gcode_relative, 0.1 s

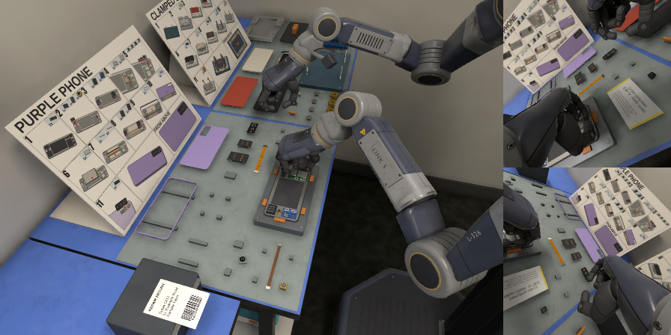R 531 -227 68, 0 0 -100, 84 55 0, 9, tips 17 30 107, 18 65 108, 7 43 74, -10 40 66, -21 39 60. L 447 -69 19, 0 0 -100, -100 0 0, 0, tips 17 -35 106, 19 -55 108, 6 -44 64, -10 -42 58, -21 -41 52. Base. Camera 346 537 636, 23 -67 -71, -95 -30 -3

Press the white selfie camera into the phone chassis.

T1 G91 G1 X0.0 Y0.0 Z0.0 A0.0 B0.0 C0.0 S9.6
